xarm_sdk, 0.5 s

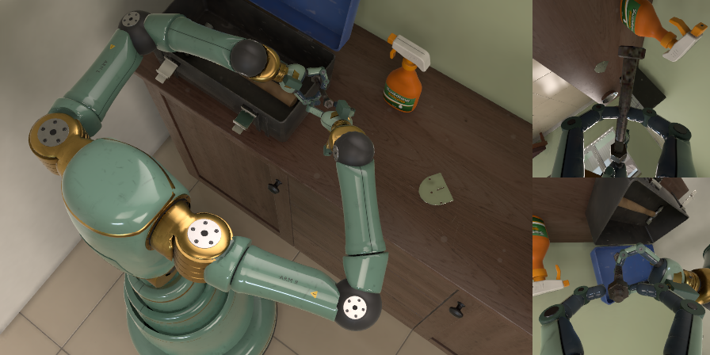R 407 -175 275, 52 67 -52, -60 73 34, 26, tips 0 -19 84, 0 18 84. L 434 -154 247, 38 -72 -58, 78 -9 62, 3, tips 0 9 84, 0 -5 84. Camera -65 -473 1337, 25 26 -93, 60 -80 -6
right.set_servo_cartesian([407.2, -175.3, 275.4, 147.1, 51.6, -167.5])
right.set_gripper_position(268)
right.move_thumb(0.0, -18.9, 84.4)
right.move_index(0.0, 18.2, 84.3)
left.set_servo_cartesian([434.5, -154.3, 246.9, 132.7, 31.7, 54.0])
left.set_gripper_position(27)
left.move_thumb(0.0, 8.8, 83.8)
left.move_index(0.0, -4.8, 84.4)

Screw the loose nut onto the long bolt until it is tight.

right.set_servo_cartesian([407.6, -176.0, 275.5, 223.4, 43.2, -73.8])
right.set_gripper_position(192)
right.move_thumb(0.0, -12.9, 84.4)
right.move_index(0.0, 13.2, 84.3)
left.set_servo_cartesian([434.4, -154.3, 247.1, 132.8, 31.7, 54.0])
left.set_gripper_position(0)
left.move_thumb(0.0, -5.1, 72.9)
left.move_index(0.0, 16.3, 63.4)
